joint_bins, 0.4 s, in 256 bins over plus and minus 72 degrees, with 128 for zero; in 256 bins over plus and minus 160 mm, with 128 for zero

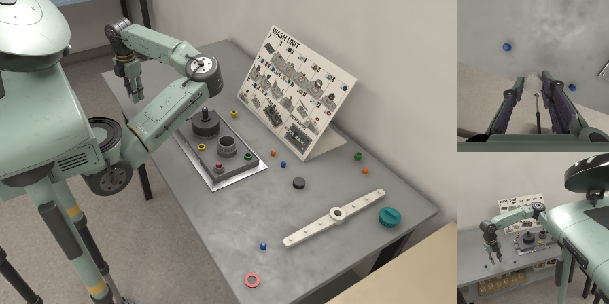R joints -9 107 -82 106 -72 92 94, 433 427 74, 1 1 -100, 37 -93 0, 32. Torso joints 616. Base. Camera 189 -690 824, 36 63 -69, 87 -50 0

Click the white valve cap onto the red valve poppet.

156 129 138 150 134 129 124 52 128 128 128 128
